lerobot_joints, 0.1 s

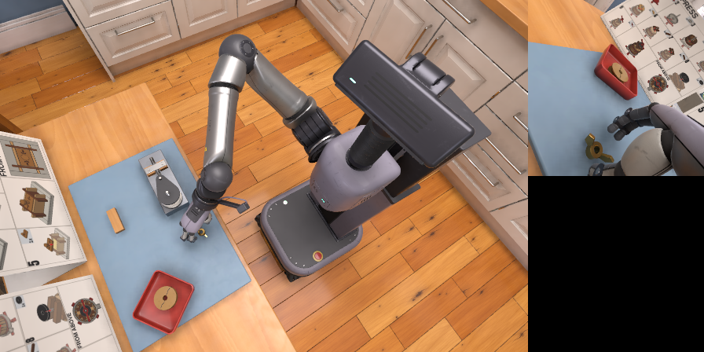R joints 146 43 46 122 -88 -46 55, 469 -68 848, 0 0 -100, 94 33 0, 40, tips 13 13 105, 20 66 105, 5 66 105, -8 34 56. Torso joints 556. Base. Camera 442 142 1640, -23 -31 -92, -87 49 6
{"j1.pos": 146.1, "j2.pos": 43.4, "j3.pos": 45.5, "j4.pos": 121.9, "j5.pos": -88.3, "j6.pos": -46.0, "j7.pos": 55.0, "grip.pos": 50, "thumb_x.pos": 12.6, "thumb_y.pos": 12.8, "thumb_z.pos": 104.8, "index_x.pos": 20.1, "index_y.pos": 65.5, "index_z.pos": 105.3, "middle_x.pos": 5.5, "middle_y.pos": 66.0, "middle_z.pos": 105.3, "ring_x.pos": -8.4, "ring_y.pos": 33.7, "ring_z.pos": 55.8, "t1.pos": 556.5, "forward.pos": 0.0, "left.pos": 0.0, "turn_left.pos": 0.0}

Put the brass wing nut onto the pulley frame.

{"j1.pos": 144.5, "j2.pos": 42.8, "j3.pos": 43.9, "j4.pos": 123.2, "j5.pos": -92.8, "j6.pos": -43.9, "j7.pos": 58.7, "grip.pos": 43, "thumb_x.pos": 12.6, "thumb_y.pos": 17.8, "thumb_z.pos": 104.8, "index_x.pos": 20.1, "index_y.pos": 61.5, "index_z.pos": 105.3, "middle_x.pos": 5.5, "middle_y.pos": 62.0, "middle_z.pos": 105.3, "ring_x.pos": -8.2, "ring_y.pos": 33.7, "ring_z.pos": 55.5, "t1.pos": 556.5, "forward.pos": 0.0, "left.pos": 0.0, "turn_left.pos": 0.0}
